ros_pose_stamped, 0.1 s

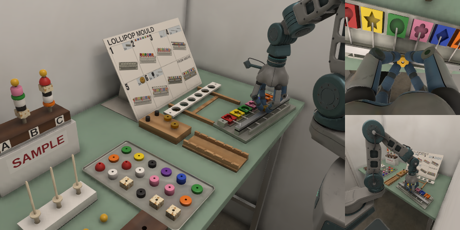R 446 -207 910, 0 0 -100, -66 -75 0, 19, tips 0 -19 157, 20 0 156, 0 20 158, -19 0 157. Base. Camera 143 758 1434, 51 -68 -52, -79 -62 4
pose: {position: {x: 0.4464, y: -0.2068, z: 0.9100}, orientation: {x: 0.936, y: -0.351, z: -0.002, w: 0.001}}
gripper: {position: 0.0192}
thumb: {thumb_x: 0.0000, thumb_y: -0.0185, thumb_z: 0.1574}
index: {index_x: 0.0200, index_y: 0.0000, index_z: 0.1564}
middle: {middle_x: 0.0000, middle_y: 0.0197, middle_z: 0.1575}
ring: {ring_x: -0.0186, ring_y: 0.0000, ring_z: 0.1567}
base: {forward: 0.0000, left: 0.0000, turn_left: 0.000}

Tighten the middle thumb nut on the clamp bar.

pose: {position: {x: 0.4462, y: -0.2071, z: 0.9110}, orientation: {x: 0.934, y: -0.356, z: -0.002, w: 0.001}}
gripper: {position: 0.0048}
thumb: {thumb_x: 0.0000, thumb_y: -0.0150, thumb_z: 0.1559}
index: {index_x: 0.0144, index_y: 0.0000, index_z: 0.1543}
middle: {middle_x: 0.0000, middle_y: 0.0132, middle_z: 0.1550}
ring: {ring_x: -0.0141, ring_y: 0.0000, ring_z: 0.1548}
